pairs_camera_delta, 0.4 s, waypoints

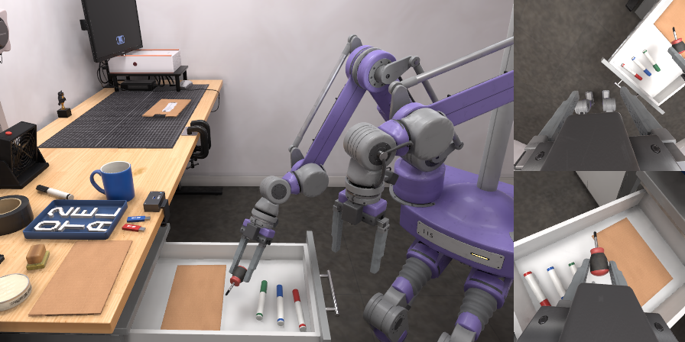R -44 269 1016, -38 92 -2, -80 -32 51, 37. L 197 170 776, 1 90 44, -69 -32 65, 80. Camera 801, -1 -90 -44

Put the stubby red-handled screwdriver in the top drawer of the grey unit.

R: position x=+0 y=+30 z=+15 grip=-12
